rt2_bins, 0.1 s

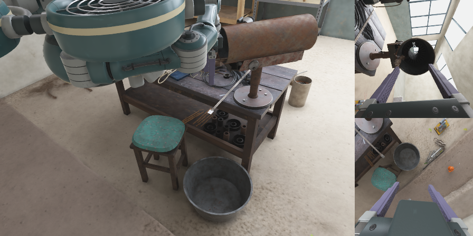R 349 2 994, 0 0 -100, 0 -100 0, 80. L 379 341 928, 100 7 2, -2 0 100, 80. Camera 198 -719 1421, 3 77 -64, 99 -10 -8

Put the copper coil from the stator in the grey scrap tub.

0 128 128 120 128 128 128 0 128 128 120 128 128 128 0
